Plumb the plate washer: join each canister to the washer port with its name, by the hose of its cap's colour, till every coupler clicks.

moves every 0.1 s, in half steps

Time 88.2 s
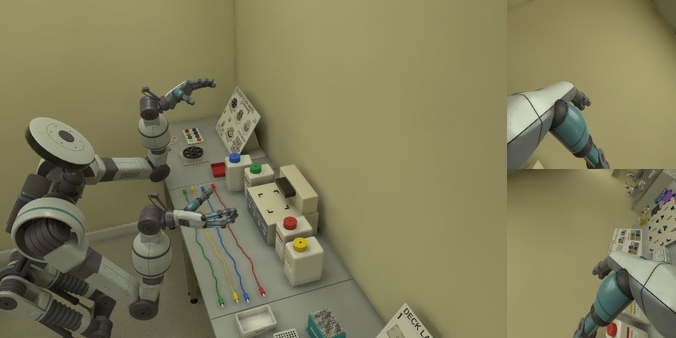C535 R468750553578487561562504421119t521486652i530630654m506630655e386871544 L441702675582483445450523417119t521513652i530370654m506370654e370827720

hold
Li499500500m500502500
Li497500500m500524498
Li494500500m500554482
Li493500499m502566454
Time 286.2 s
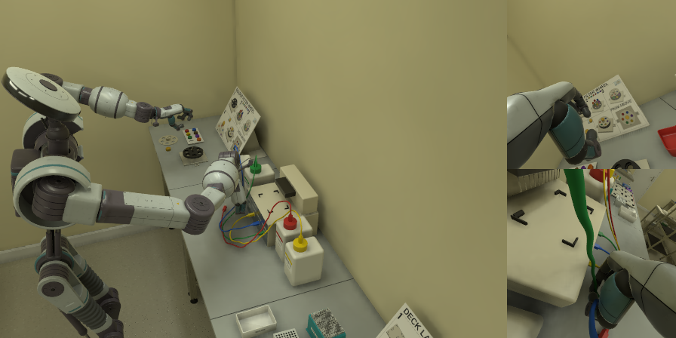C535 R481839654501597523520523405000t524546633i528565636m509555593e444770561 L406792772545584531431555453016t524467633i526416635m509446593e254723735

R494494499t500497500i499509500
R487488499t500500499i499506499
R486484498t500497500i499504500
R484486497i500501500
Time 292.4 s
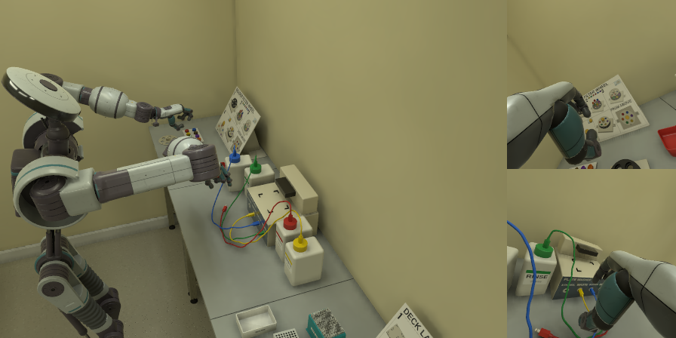C535 R459801652536593502590466471049t521511653i522605654m509555593e453714562 L406792772545584531431555453016t524467633i526416635m509446593e254723735

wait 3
R500502500
hold
hold
R500500500
hold
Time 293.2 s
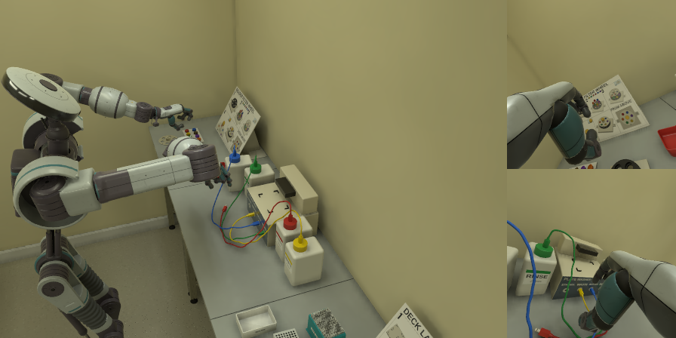C535 R459801652536593502590466471049t521511653i522605654m509555593e453714562 L406792772545584531431555453016t524467633i526416635m509446593e254723735

R500504500t500501499i500498497
R500520504t500505494i500495493
R500540509t501506497i500496500m500500499
R500562515t501514500i501488501m500500497e493540525
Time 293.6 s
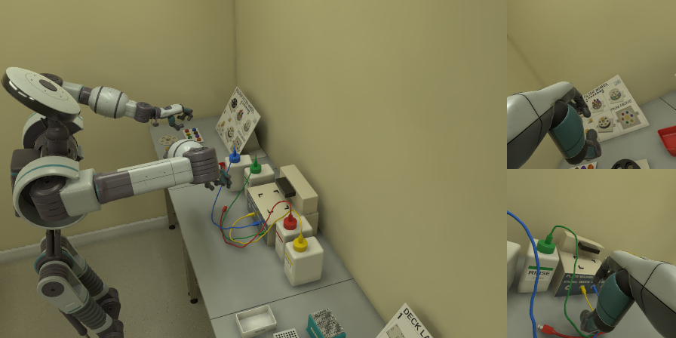C535 R459806653536593502590466471040t522517650i521600652m509555593e452718563 L406792771545584531431555453016t524467633i526416635m509446593e254723735

R499578517t500499500i501498495m500500499e490548531
R499582517t500499493i502497487m500500501e489552533
R498580514500500500500t501501485i502499484e489554528
R498572510t502507484i502494490e490548522
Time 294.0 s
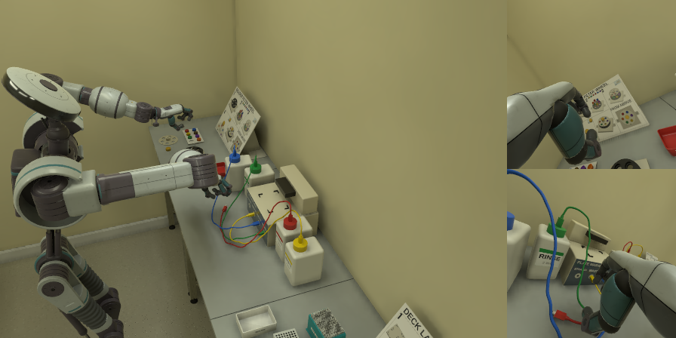C535 R459823657536593502590466471032t523521640i524592637m509555593e450728569 L406792772545584531431555453016t524467633i526416635m509446593e254723735

R495564506500500500500t501509490i501492496e490544517
R493562501t501510496i501497499e491542514
R495556502i500496500e490538511
R495550502t500498502i501496499m500500499
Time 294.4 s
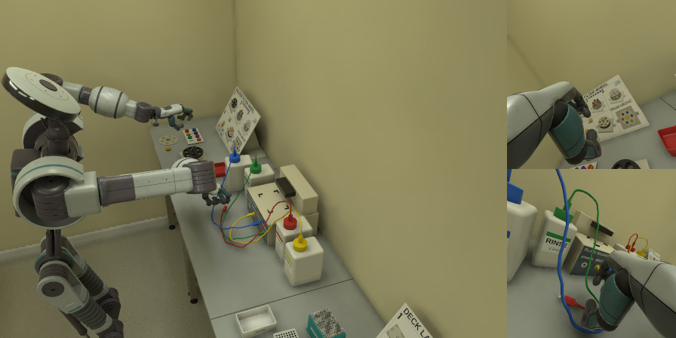C535 R458836657536593501590466471018t524532633i525586635m509555593e448737573 L406792772545584531431555453016t524467633i526416635m509446593e254723735

R496540500t501503498i502488497m500500496e494542499
R498524499t500499499i500499500m500499500e498532495
R501510498t500502499i500500501m500500501
Ri499505502
